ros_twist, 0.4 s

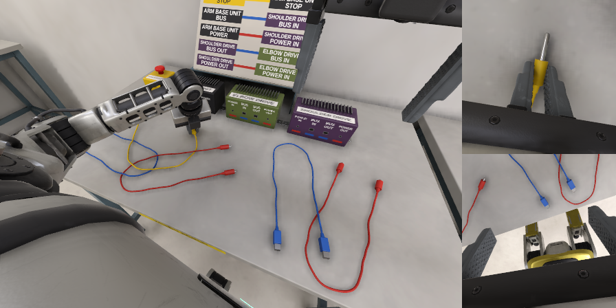R 341 10 318, 0 0 -100, 0 -100 0, 110. L 454 390 15, 21 27 -94, 79 -62 0, 14. Base. Head 30 49. Camera 108 39 426, 57 33 -75, 50 -87 0

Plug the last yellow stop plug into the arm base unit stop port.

right_twist: {linear: {x: 0.000, y: 0.000, z: 0.000}, angular: {x: 0.00, y: 0.00, z: 0.00}}
right_gripper: {position: 0.110}
left_twist: {linear: {x: 0.006, y: 0.018, z: 0.060}, angular: {x: 0.00, y: 0.00, z: -0.13}}
left_gripper: {position: 0.000}
cmd_vel: {linear: {x: 0.000, y: 0.000}, angular: {z: 0.000}}
head: {pan: 0.00, tilt: 0.00}
